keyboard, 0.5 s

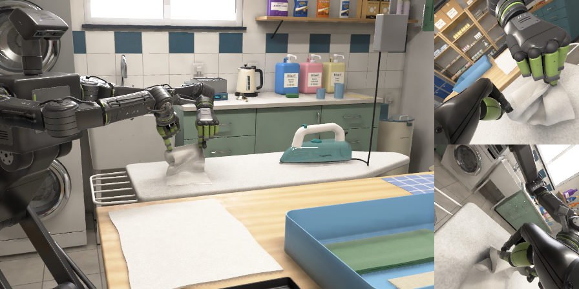R -161 364 1446, 23 96 16, -18 -12 98, 0, tips 15 39 125, 18 52 126, 7 45 63, -10 43 56, -22 42 51. L -49 366 1459, 0 98 -21, -13 21 97, 0, tips 7 -53 120, 20 -33 118, 7 -46 62, -10 -43 56, -22 -42 51. Camera 462, 0 24 97, 100 -1 0

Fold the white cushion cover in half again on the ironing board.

R> a5 f28 w40 k1 L> a6 f27 w39 i1
